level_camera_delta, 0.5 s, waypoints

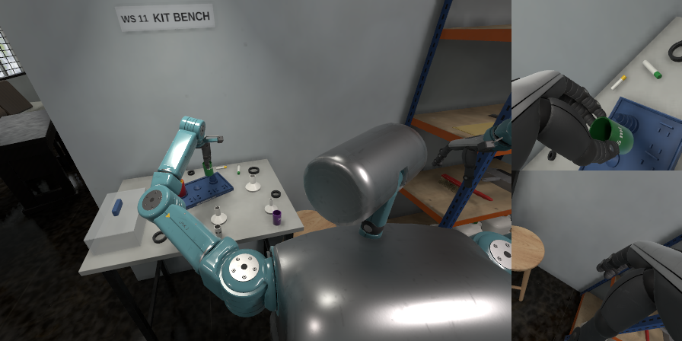R 570 392 573, 0 100 0, -7 0 100, 96, tips 15 -12 123, 21 106 124, 4 106 125. L -218 467 815, 0 100 1, 15 1 -99, 32, tips 15 -21 125, 21 -67 125, 3 -68 126. Base. Camera 616, -2 53 85, 100 4 0

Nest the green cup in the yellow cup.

R500500500 L372504472500480500485t500491499i500506498m501503499 B500500500
